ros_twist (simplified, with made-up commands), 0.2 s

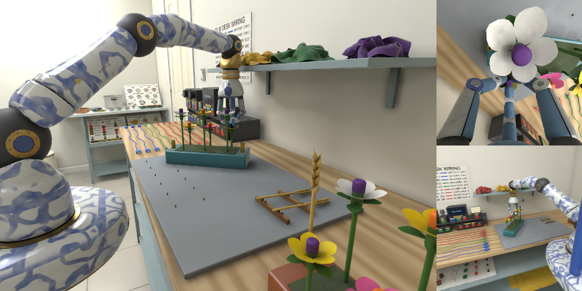R 611 235 153, 0 -1 -100, -47 88 -1, 12, tips 0 -13 146, 12 6 147, -13 7 147. Base. Camera 222 -549 323, 38 88 -28, 92 -40 -3

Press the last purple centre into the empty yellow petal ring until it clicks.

twist: {linear: {x: 0.000, y: 0.002, z: 0.012}, angular: {x: 0.00, y: 0.00, z: 0.00}}
gripper: {position: 0.014}
thumb: {thumb_x: 0.000, thumb_y: -0.012, thumb_z: 0.001}
index: {index_x: 0.006, index_y: 0.007, index_z: -0.001}
middle: {middle_x: -0.008, middle_y: 0.007, middle_z: -0.002}
cmd_vel: {linear: {x: 0.000, y: 0.000}, angular: {z: 0.00}}
